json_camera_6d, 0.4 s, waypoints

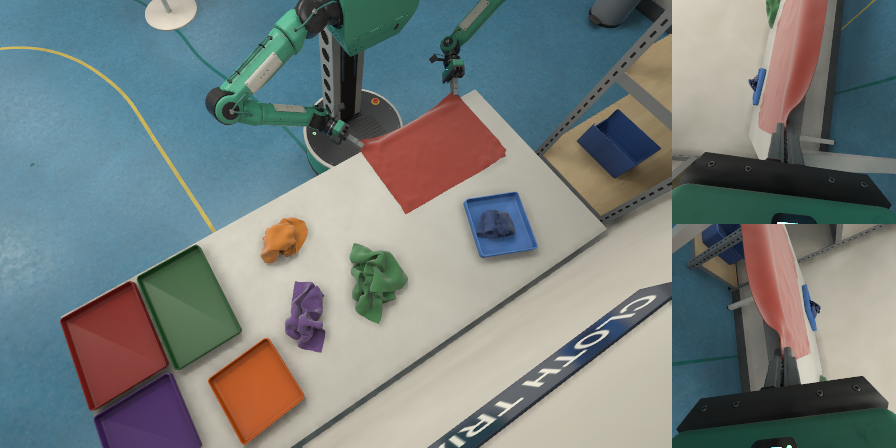R 96 -309 1423, 85 52 5, 13 -12 -98, 2. L 495 -542 1503, 6 99 -11, -13 12 98, 2. Base. Camera 2015, -1 -35 -94
{"right": {"position": [0.096, -0.309, 1.423], "rotation": [0.511, -0.843, 0.170, 0.131, -0.119, -0.984], "gripper": 0.002}, "left": {"position": [0.495, -0.542, 1.503], "rotation": [-0.989, 0.039, -0.140, -0.134, 0.121, 0.984], "gripper": 0.002}, "base": [0.000, 0.000, 0.000]}

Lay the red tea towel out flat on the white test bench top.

{"right": {"position": [0.096, -0.309, 1.421], "rotation": [0.510, -0.843, 0.171, 0.130, -0.122, -0.984], "gripper": 0.000}, "left": {"position": [0.495, -0.543, 1.501], "rotation": [-0.990, 0.039, -0.139, -0.133, 0.122, 0.984], "gripper": 0.000}, "base": [0.000, 0.000, 0.000]}
